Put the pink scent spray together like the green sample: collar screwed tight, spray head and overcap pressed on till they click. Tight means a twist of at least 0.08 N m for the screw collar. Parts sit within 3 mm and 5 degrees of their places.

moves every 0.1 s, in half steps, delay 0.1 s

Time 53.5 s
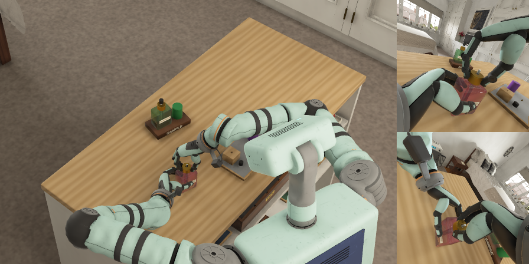C548 R506866542501600500406501533019t512524604i519555605m503556605e596834567 L506878542576540551556500417034t513484604i518438605m503437605e448818456

R501498498502606501500
R500498500503606500500
R500496500501602498500
R502496501503584500500
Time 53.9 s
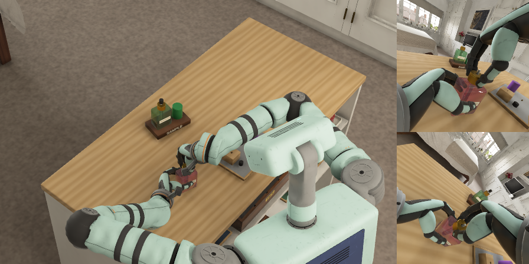C548 R505866542500600500467500594019t512524604i519555605m503556605e578817560 L506878542576540551556500417034t513484604i518438605m503437605e448818456

R503496500503558500500
R503496500501532498500
Rt503516495i498488497
Rt503512496i498490497m500495498
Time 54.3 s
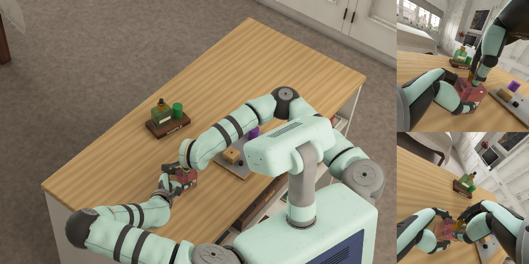C548 R505866542501600501495499600019t513524604i519555605m503556605e571810555 L506878542576540551556500417034t513484604i518438606m503437605e448818456

hold
Rt501510498i499492498m500496499
R504496498500496500500t500504500i500497500m500499500
R504496498500490500500t499500500i501501500m500501500
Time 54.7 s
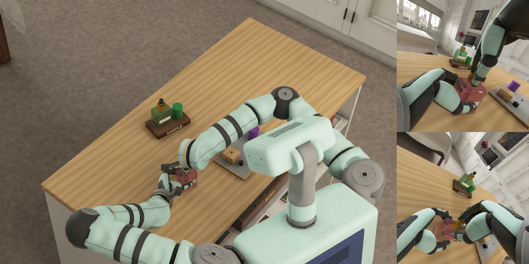C548 R505866542501600501494499600020t514523604i518556605m503556605e571810555 L506878542576540551556500417034t513484604i518438605m503437605e448818456

R503498500500474500500t499499500i500501500m500502500e519534518
R503498500500452500500t500498500i500502500m500502500
R504498498500426500500t500498500i500502500m500502500
R504498498499406502500t500497500i500503500m500503500
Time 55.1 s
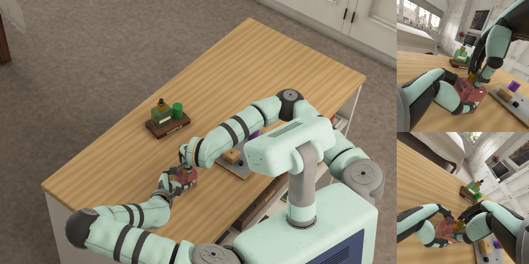C548 R505866542502600501466500594024t513521605i519559606m503558605e576815558 L506878542576540551556500417034t513484604i518438605m503437605e448818456

R504498501499398502500
R504498501500394500500
R504498501500394500500t500498500
R503496500499394502500m501500500
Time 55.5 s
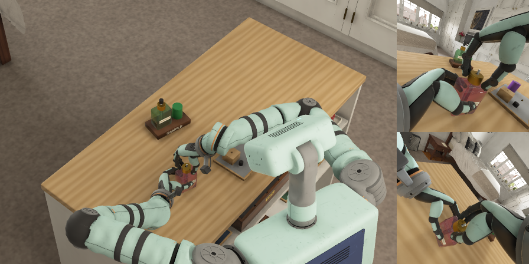C548 R506866541502600502410501543029t513519605i519561606m503561605e591831565 L506878542576540551556500417034t513484604i518438605m503437605e448818456

R503496500499394502500i499500500e528538503
R502496501499394502500
R502498501497394500500
R501498498497394500500
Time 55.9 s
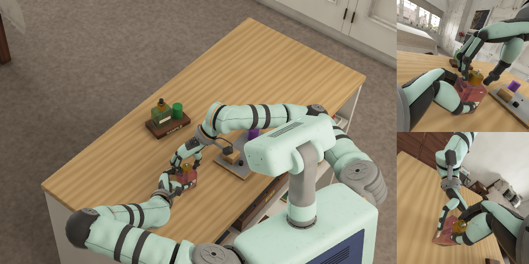C548 R507866542500600502407501465031t513518605i518561606m504561605e597838566 L506878542576540551556500417034t513484604i518438605m503437605e448818456

R501496498498396499500
R503496500498396499500
R501496498500394500500
R501496498500398500500
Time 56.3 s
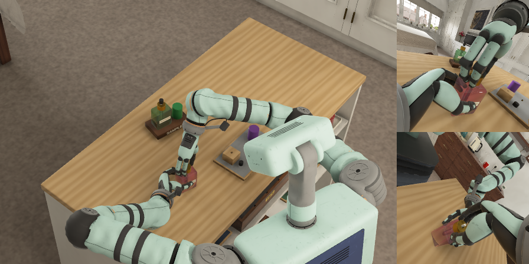C548 R507866542499600500470500404031t513518605i518561606m504561605e582836560 L506878542576540551556500417034t513484604i518438605m503437605e448818456

R501496498500418500500
R503496500503442500500
R503496500503468500500
hold
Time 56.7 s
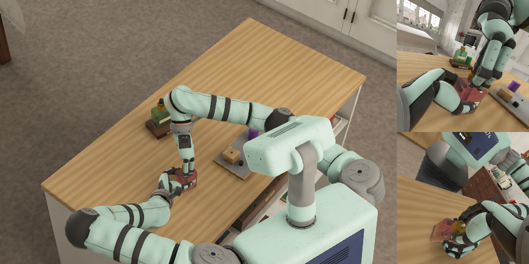C548 R507866543498600499515500401031t513518605i518561606m504561605e572831555 L506878542576540551556500417034t513484604i518438605m503437605e448818456

hold
hold
R503498500501502498500t500506500i500494500m500495500
R503498500500510500500
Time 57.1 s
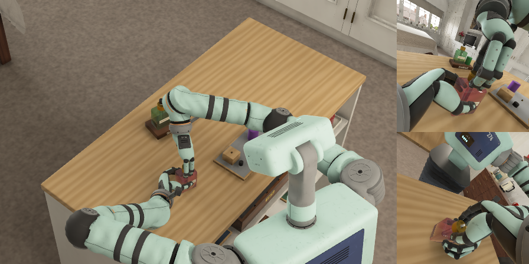C548 R507866543499600500517500401030t513518605i518561606m504561605e570830554 L506878542576540551556500417034t513484604i518438605m503437605e448818456

R504496498500532500500t499506500i500494500m500495500
R504496498500556500500t500503499i500498499m499500500
R504498498500580500500t501511497i500494498m500499499
R504498498500596500500t503519494i500489496m500496498e573540535
